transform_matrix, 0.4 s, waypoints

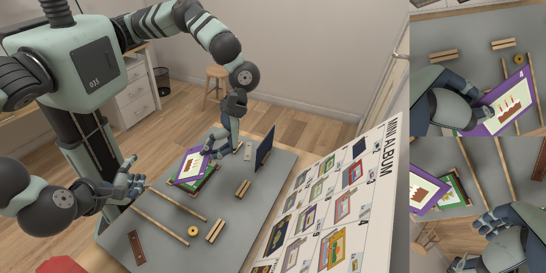R 399 -219 166, -14 99 0, 0 0 -100, 49, tips 12 11 105, 17 72 105, 3 72 105, -11 72 102. L 513 -104 144, -67 -58 -46, -56 -1 83, 0, tips 14 -32 104, 16 -45 105, 4 -44 105, -10 -43 102. Base. Camera 709 -464 534, -37 68 -63, 91 42 -8
right matrix: 0.990 0.000 -0.138 0.399 0.138 -0.001 0.990 -0.219 0.000 -1.000 -0.001 0.166; gripper: 0.049; thumb: 0.012 0.011 0.105; index: 0.017 0.072 0.105; middle: 0.003 0.072 0.105; ring: -0.011 0.072 0.102
left matrix: 0.482 -0.563 -0.672 0.513 -0.815 -0.005 -0.580 -0.104 0.323 0.827 -0.461 0.144; gripper: 0.000; thumb: 0.014 -0.032 0.104; index: 0.016 -0.045 0.105; middle: 0.004 -0.044 0.105; ring: -0.010 -0.043 0.102
base: 0.000 0.000 0.000

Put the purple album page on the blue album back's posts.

right matrix: 0.967 0.005 -0.253 0.457 0.253 0.000 0.967 -0.188 0.005 -1.000 -0.001 0.161; gripper: 0.032; thumb: 0.013 0.017 0.105; index: 0.017 0.061 0.105; middle: 0.003 0.060 0.105; ring: -0.011 0.061 0.102
left matrix: 0.639 -0.199 -0.743 0.488 -0.760 -0.008 -0.650 -0.067 0.124 0.980 -0.156 0.154; thumb: 0.014 -0.048 0.097; index: 0.016 -0.035 0.101; middle: 0.003 -0.040 0.103; ring: -0.010 -0.041 0.101
